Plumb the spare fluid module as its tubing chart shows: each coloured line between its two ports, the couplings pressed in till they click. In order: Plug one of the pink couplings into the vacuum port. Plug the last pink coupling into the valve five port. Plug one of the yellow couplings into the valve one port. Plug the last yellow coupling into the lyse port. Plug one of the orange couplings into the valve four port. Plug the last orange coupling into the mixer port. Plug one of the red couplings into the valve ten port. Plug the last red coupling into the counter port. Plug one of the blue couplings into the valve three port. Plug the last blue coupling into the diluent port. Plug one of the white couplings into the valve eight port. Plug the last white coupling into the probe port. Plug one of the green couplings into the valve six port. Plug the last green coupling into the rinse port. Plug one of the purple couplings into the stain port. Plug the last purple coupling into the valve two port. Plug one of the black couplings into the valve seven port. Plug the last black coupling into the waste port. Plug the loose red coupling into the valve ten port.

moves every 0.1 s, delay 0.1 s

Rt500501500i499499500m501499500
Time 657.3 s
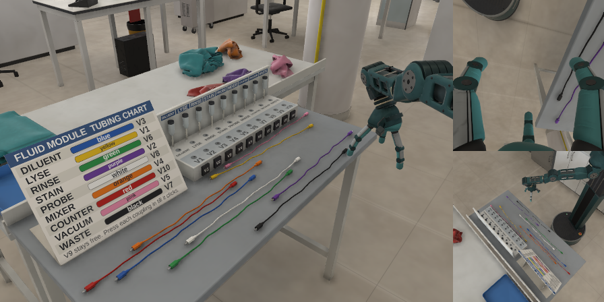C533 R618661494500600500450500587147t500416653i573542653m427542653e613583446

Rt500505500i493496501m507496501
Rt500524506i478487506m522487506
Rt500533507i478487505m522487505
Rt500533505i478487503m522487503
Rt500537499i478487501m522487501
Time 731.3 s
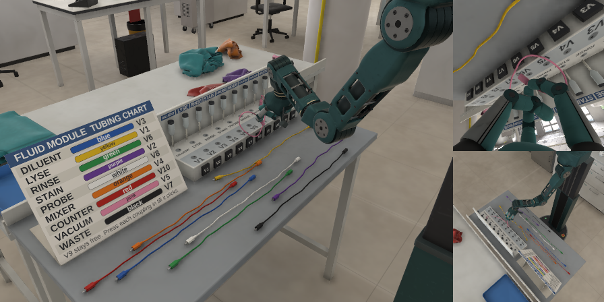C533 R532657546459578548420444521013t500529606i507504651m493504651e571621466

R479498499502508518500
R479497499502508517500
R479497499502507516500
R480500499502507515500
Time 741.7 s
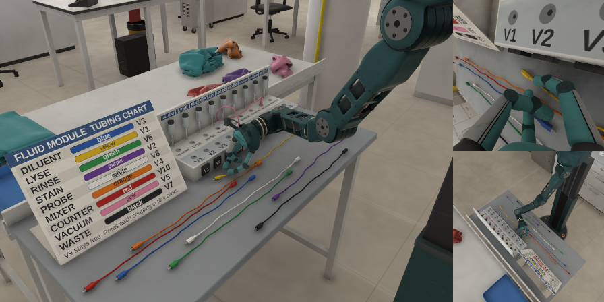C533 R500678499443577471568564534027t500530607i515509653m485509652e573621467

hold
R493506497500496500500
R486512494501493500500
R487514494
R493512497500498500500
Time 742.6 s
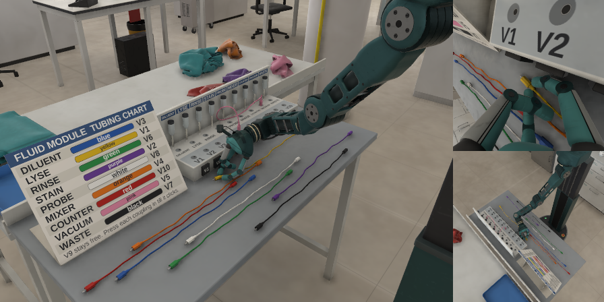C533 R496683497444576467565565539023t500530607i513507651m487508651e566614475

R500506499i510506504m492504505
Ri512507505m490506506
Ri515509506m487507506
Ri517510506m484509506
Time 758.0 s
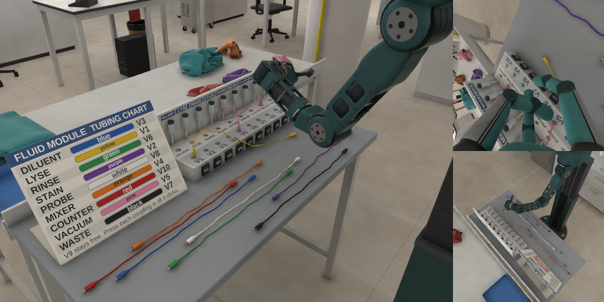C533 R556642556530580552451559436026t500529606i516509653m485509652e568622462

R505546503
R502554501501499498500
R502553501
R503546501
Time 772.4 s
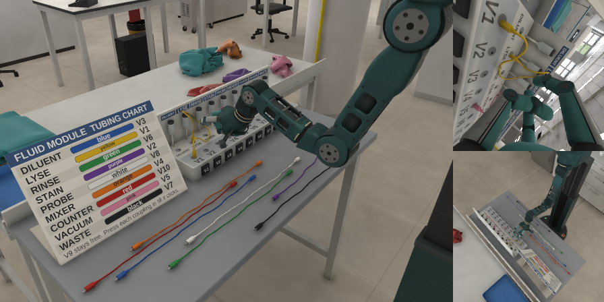C533 R487646518432541561470409528027t500529607i515509652m484509652e569627448

R505473506505493489500
R507488508507492486500
R509495508508491485500
R509497508508490485500
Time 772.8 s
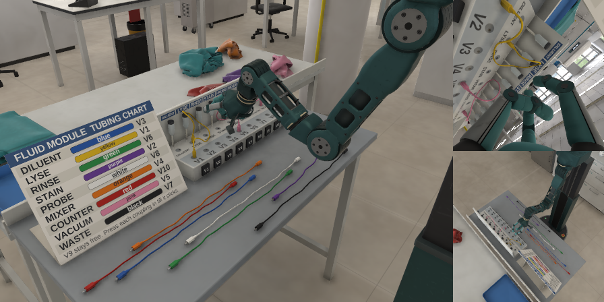C533 R490636520434548558452414517026t500529607i515509652m484509652e565624452

R509498508507490485500
R509499507507491484500
R509500507507491484500
R509500506507491484500
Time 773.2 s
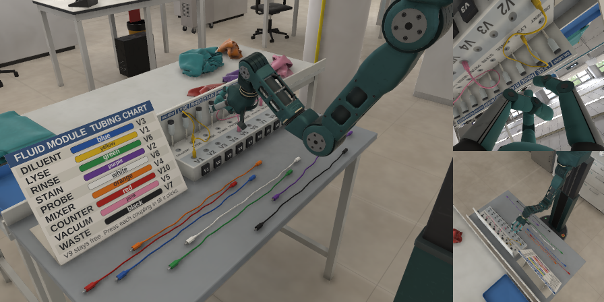C533 R494636523437557554433426500027t500529607i515509652m484509652e562623455

R510500505507491484500
R510500505506491484500
R509500504506491484500
R509500503506492484500
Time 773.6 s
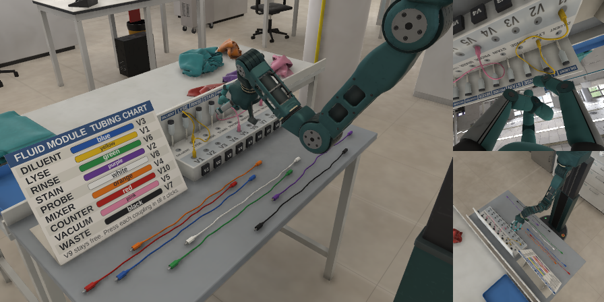C533 R498636526444566551419444483027t500529607i515509652m484509652e560622456

R509501502505492483500
R509501501504492483500
R509500500504492483500
R510501499504492482500
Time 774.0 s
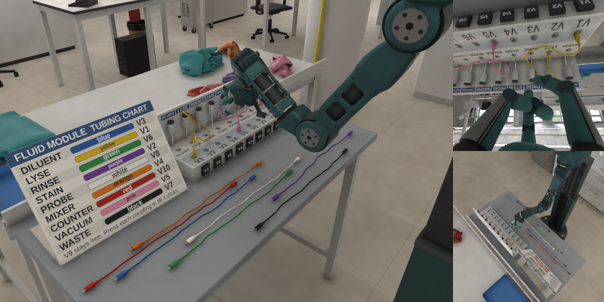C533 R502637526455575549411467469027t500529607i515509652m484509652e558620457

R510501497504492482500
R510500496503493482500
R510500495502494482500
R509500494502494482500
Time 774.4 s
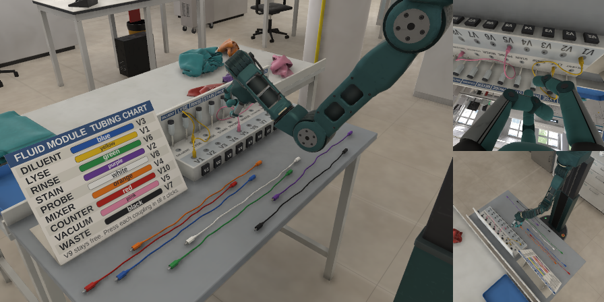C533 R507637525471582549409493458027t500529607i515509652m484509652e556620456

R509501492502494482500
R509501491501494481500
R509501490501494481500
R508500490501494481500
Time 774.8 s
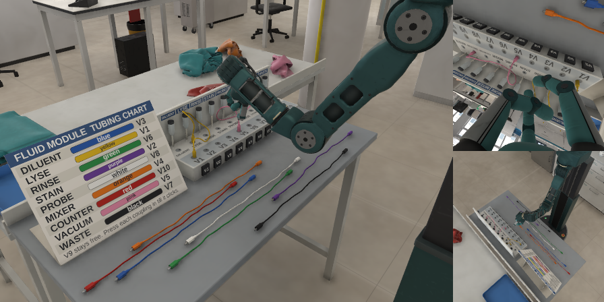C533 R512638521489587549415518450027t500529607i515509652m484509652e554619454

R509502489501495481500
R509502488500496481500
R509503487500496481500
R508503486500496481500
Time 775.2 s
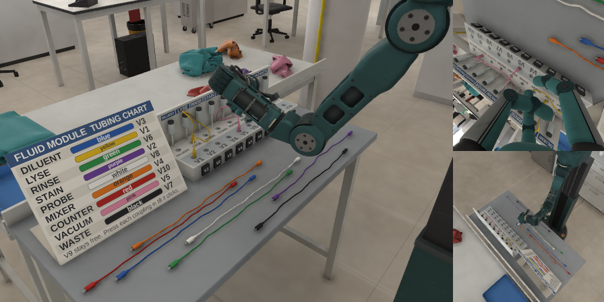C533 R516638517510587549427540444027t500529607i515509652m484509652e552620451

R508506485500496481500
R507507486500496481500
R507511487500496483500
R506518489500497486500
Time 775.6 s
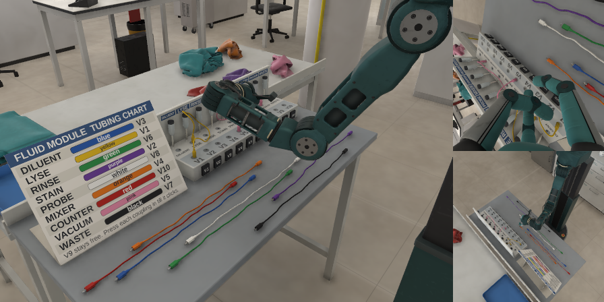C533 R520640511530581550444558441026t500529607i515509652m484509652e552620447

R504532493500498491500
R502546496500499495500
R501554499
R501554500499500499500
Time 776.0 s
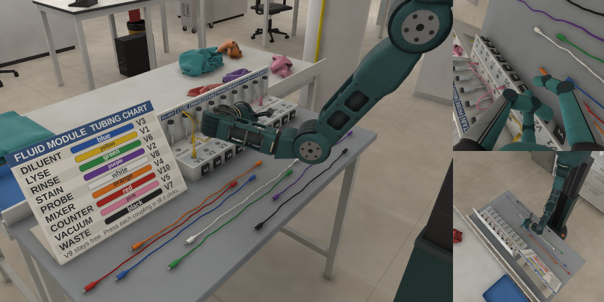C533 R522656508539576551454565439027t500529607i515509652m484509652e553621445

R502547502499500500500
R502538504
R503527505
R503518504
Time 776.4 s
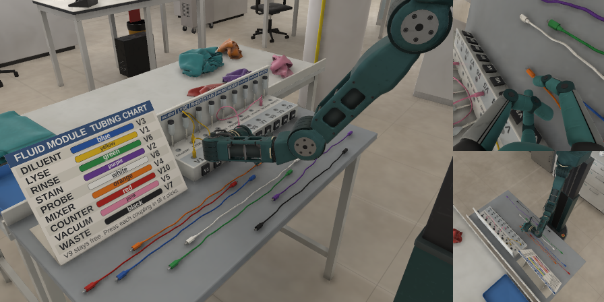C533 R523674509540576551454565439026t500529607i515509652m484509652e550619446

R502509502
hold
hold
hold
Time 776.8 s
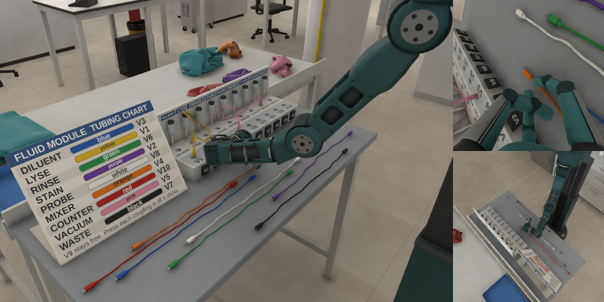C533 R523678510539577551454564439027t500529607i515509652m484509652e549618447

R504507505500504500500
R507514510500507501500
R506514510500506501500
R503512506500502500500
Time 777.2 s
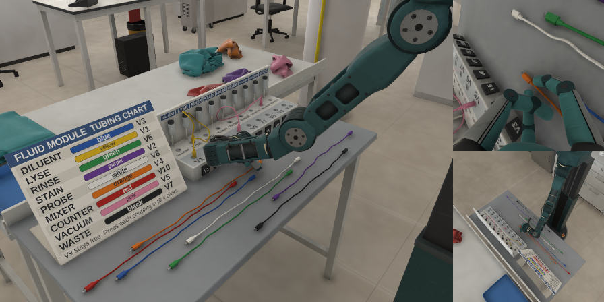C533 R525681512542577549450564442027t500529607i515509652m484509652e545615450

R501510502
R501508500m500500501
R502507499i503502502m498501503
Ri507504504m495503505
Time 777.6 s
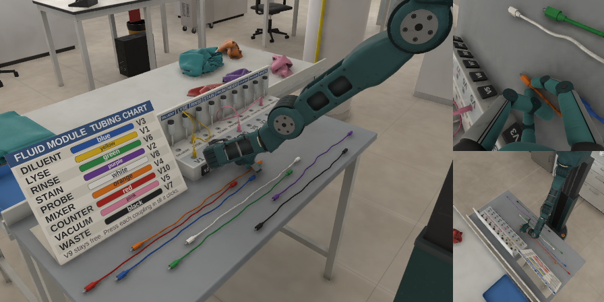C533 R525684513542576549449565443022t500529607i512507651m487507650e538609454

Ri511506505m493504505
Ri514508506m489506506
Ri516509506m485509506
Rt500500498i485492491m516491489
